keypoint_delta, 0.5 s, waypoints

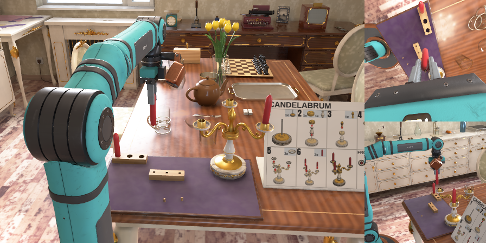R -98 444 1021, -1 100 0, 16 0 99, 19. Camera 730, 0 46 89, 100 0 0

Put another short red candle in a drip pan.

R633439446504499518498500481
